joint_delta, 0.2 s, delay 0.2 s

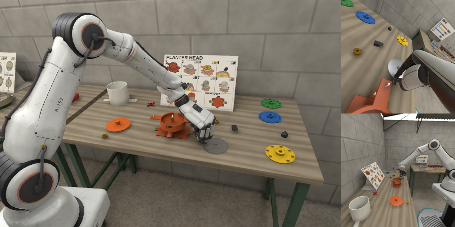R joints 29 36 98 -65 61 98, 531 -403 24, 0 0 -100, -33 -94 0, 0, tips 21 58 176, 23 77 178, 9 62 97, -14 57 86, -30 57 78. Torso joints 524. Base. Camera -239 -410 627, 84 15 -52, 13 -99 -7

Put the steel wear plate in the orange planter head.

R497450514505512454501t503530487i505472487m500501493r499502494l500501496
